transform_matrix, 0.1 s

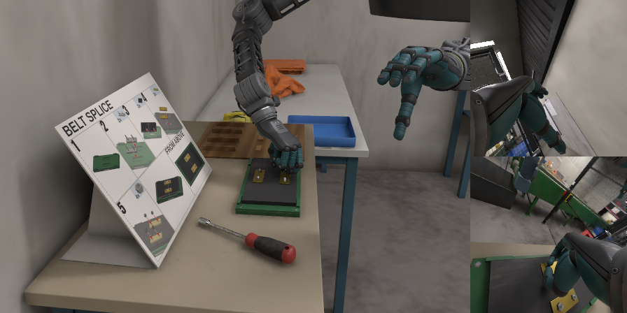R 434 -42 21, 6 6 -100, -14 99 5, 0, tips 18 36 106, 19 56 109, 7 44 64, -10 41 57. L 539 324 300, 79 22 -57, -55 -15 -82, 96, tips 15 12 123, 21 -106 124, 4 -106 125, -13 -107 122. Base. Camera 1045 697 479, -49 -78 -39, -84 54 -2
right matrix: -0.988 -0.142 0.055 0.434 -0.139 0.989 0.057 -0.042 -0.063 0.048 -0.997 0.021; gripper: 0.000; thumb: 0.018 0.036 0.106; index: 0.019 0.056 0.109; middle: 0.007 0.044 0.064; ring: -0.010 0.041 0.057
left matrix: 0.265 -0.552 0.791 0.539 -0.964 -0.148 0.220 0.324 -0.004 -0.821 -0.571 0.300; gripper: 0.096; thumb: 0.015 0.012 0.123; index: 0.021 -0.106 0.124; middle: 0.004 -0.106 0.125; ring: -0.013 -0.107 0.122
base: 0.000 0.000 0.000

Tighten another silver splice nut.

right matrix: -0.984 0.171 0.054 0.433 0.174 0.983 0.057 -0.042 -0.044 0.066 -0.997 0.020; thumb: 0.019 0.043 0.103; index: 0.021 0.048 0.104; middle: 0.007 0.045 0.063; ring: -0.010 0.042 0.056
left matrix: 0.266 -0.552 0.790 0.539 -0.964 -0.148 0.221 0.324 -0.005 -0.821 -0.572 0.299
